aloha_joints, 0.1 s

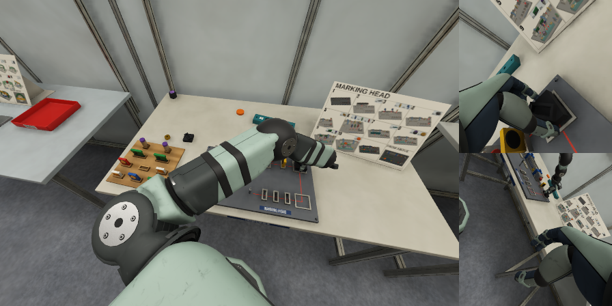R joints 149 36 -67 97 -69 -42 -80, 322 -485 183, 0 0 -100, 57 82 0, 51, tips 12 8 104, 20 71 105, 5 71 105, -8 34 56. L joints 103 -14 24 58 44 -7 22, 649 80 40, 1 -2 -100, -87 -49 0, 35, tips 11 2 105, 13 -54 105, 6 -38 53, -8 -36 47. Torso joints 777. Base. Head 40 52. Camera 112 46 654, 47 40 -78, 64 -76 0
[1.789, -0.238, 0.425, 1.005, 0.769, -0.125, 0.385, 0.43, 0.011, 0.002, 0.105, 0.013, -0.054, 0.105, 0.006, -0.038, 0.053, -0.008, -0.036, 0.047, 2.599, 0.621, -1.161, 1.694, -1.203, -0.729, -1.404, 0.63, 0.012, 0.008, 0.104, 0.020, 0.071, 0.105, 0.005, 0.071, 0.105, -0.008, 0.034, 0.056, 0.777, 0.000, 0.000, 0.000, 0.700, 0.901]

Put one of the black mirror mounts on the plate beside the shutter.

[1.767, -0.244, 0.418, 0.987, 0.765, -0.121, 0.385, 0.24, 0.012, -0.013, 0.106, 0.015, -0.040, 0.101, 0.006, -0.038, 0.053, -0.008, -0.036, 0.047, 2.599, 0.621, -1.162, 1.695, -1.203, -0.729, -1.404, 0.63, 0.012, 0.007, 0.105, 0.020, 0.071, 0.105, 0.005, 0.071, 0.105, -0.008, 0.034, 0.056, 0.777, 0.000, 0.000, 0.000, 0.700, 0.901]
